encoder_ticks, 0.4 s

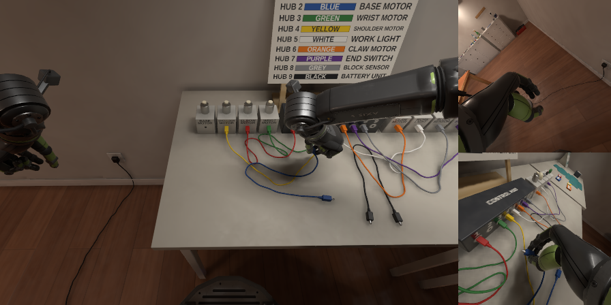R joints 105 32 -126 105 -108 90 -21, 486 -244 68, 14 2 -99, 13 -99 0, 5, tips 14 36 124, 24 56 126, 6 56 125, -10 42 56, -22 42 51. L joints 121 72 -127 121 -113 104 -45, 384 428 144, 3 -1 -100, -1 -100 1, 23, tips 15 -28 124, 23 -65 125, 6 -66 125, -10 -40 66, -22 -40 59. Torso joints 389. Base. Head 0 52. Camera 98 1 551, 62 0 -79, 0 -100 0
3240,2411,609,3241,820,3071,1809,5,14,36,124,24,56,126,6,56,125,-10,42,56,-22,42,51,3421,2867,606,3426,762,3233,1535,23,15,-28,124,23,-65,125,6,-66,125,-10,-40,66,-22,-40,59,389,0,0,2048,2048,2639

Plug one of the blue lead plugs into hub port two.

3221,2387,618,3171,847,3073,1789,0,19,64,112,20,39,119,5,44,118,-11,43,56,-22,42,51,3421,2866,606,3425,762,3233,1535,23,16,-27,124,24,-66,125,6,-65,125,-10,-40,66,-21,-40,59,389,0,0,2048,2048,2638
